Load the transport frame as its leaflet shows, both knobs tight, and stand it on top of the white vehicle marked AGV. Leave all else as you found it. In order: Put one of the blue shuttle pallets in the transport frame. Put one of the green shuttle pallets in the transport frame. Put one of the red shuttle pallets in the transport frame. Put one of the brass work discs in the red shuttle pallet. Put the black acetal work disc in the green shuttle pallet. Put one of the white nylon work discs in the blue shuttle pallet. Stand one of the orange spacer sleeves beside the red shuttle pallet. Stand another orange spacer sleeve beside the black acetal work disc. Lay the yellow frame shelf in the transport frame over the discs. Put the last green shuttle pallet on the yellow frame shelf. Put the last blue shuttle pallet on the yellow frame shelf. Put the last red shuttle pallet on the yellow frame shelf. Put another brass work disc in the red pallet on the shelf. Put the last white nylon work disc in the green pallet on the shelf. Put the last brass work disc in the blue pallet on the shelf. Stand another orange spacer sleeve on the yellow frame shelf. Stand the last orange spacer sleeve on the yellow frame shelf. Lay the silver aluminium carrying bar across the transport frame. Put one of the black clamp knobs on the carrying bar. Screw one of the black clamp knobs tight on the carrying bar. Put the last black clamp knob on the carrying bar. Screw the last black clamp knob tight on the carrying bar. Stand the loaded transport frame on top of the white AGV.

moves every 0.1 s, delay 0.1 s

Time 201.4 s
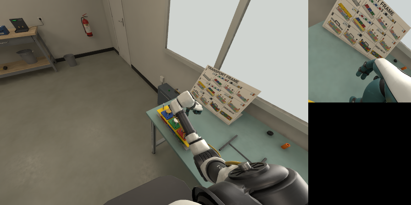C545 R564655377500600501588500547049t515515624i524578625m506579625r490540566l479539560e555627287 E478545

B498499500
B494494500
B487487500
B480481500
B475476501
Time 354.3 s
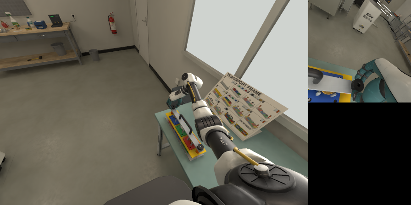C545 R535652389500600500400500504024t516528624i524567625m506567625r490544555l478541551e557605313 E478545

R499497500500541500500t501518495i498490498m500491497
R499498500501548500500t501520493i498489497m500490496
R499498500501551500500
R499498500501552500500t500519494i498490497m500491497
R499498500501553500500t500518494
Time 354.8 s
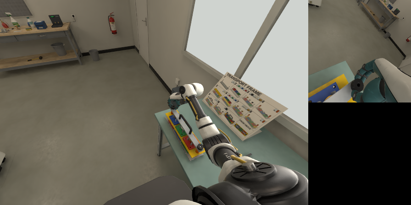C545 R535652390500600499434501575023t516528624i524566625m507567625r490544555l478541551e564619296 E478545

R499498500501554500500
R500498500500556499500
R500498500500557499500
R500498500500559499500
R500498500500560499500
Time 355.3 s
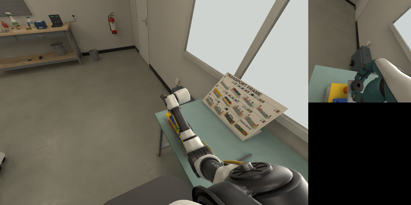C545 R535652390499600500526500596024t516527624i524565625m507566625r490544555l478541551e544626290 E478545

R500498500499562499500
R500498499499563499500t501520494i499492498m499493498
R500498499499562498500
R500497499499557498500
R500497498499552499500
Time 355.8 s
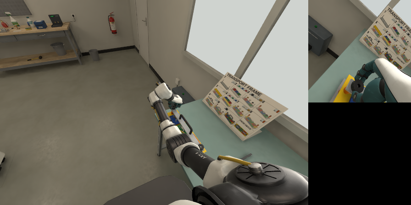C545 R535652390500600500597500525023t514527624i524565625m506566625r490544555l478541551e525614304 E478545

R500498498500547500500
R500498498500538500500
R500497498499532500500t504518495i499494498m500493497
R500497497499521500500t505518495
R500497497499510501500
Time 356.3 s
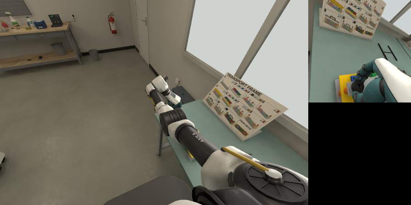C545 R535652390501600501594500465023t513527624i524565625m506566625r490544555l478541551e520597317 E478545

Rt505519494
Rt504520494i499493498m500492497
hold
Rt502514497i499495499m500495498
Rt500503500i500499500m500499500
R500497498500496500500t500498500i500502500m500502500
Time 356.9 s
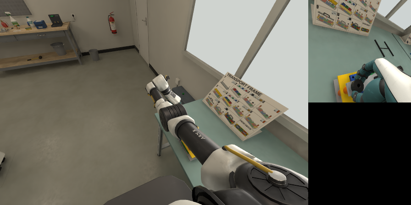C545 R535652389500600500592500461024t515527624i524566625m506566625r490544555l478541551e519593320 E478545

R500497498501488502500t500497500i500504500m500504500
R500497498501480503500t500496500i500506500m500505500r500499501l500500501
R501498497501472504500t500495500m500504500r500498504l500499503
R501497498500464505500
R501498498500457506500t500499500r500498506l501498506
